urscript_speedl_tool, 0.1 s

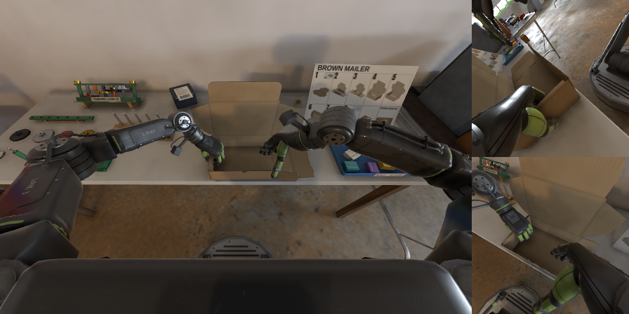R 103 431 281, -41 85 -33, -13 30 94, 96, tips 15 -12 123, 21 105 124, 4 106 125, -13 107 122, -28 103 103. L -99 575 375, -6 100 0, -99 -6 16, 4, tips 16 -36 125, 23 -56 121, 4 -53 118, -13 -49 114, -29 -74 109. Base. Head 0 55. Camera 1297, 0 82 57, 100 0 0

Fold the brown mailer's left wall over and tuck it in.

speedl(in_tool([-0.167, 0.002, -0.082, 0.21, 0.56, -0.01]), a=5) # right
rq_move(0) # right
set_thumb([0.000, 0.000, 0.000]) # right
set_index([0.000, 0.000, 0.000]) # right
set_middle([0.000, 0.000, 0.000]) # right
set_ring([0.000, 0.000, 0.000]) # right
set_little([0.000, 0.000, 0.000]) # right
speedl(in_tool([0.014, 0.044, 0.002, 0.03, 0.00, 0.08]), a=5) # left
rq_move(255) # left
set_thumb([0.000, 0.000, 0.000]) # left
set_index([0.000, 0.000, 0.000]) # left
set_middle([-0.001, 0.011, -0.009]) # left
set_ring([0.000, 0.000, 0.000]) # left
set_little([0.000, 0.000, 0.000]) # left
set_base([0.000, 0.000, 0.00])
set_head([0.00, 0.00])
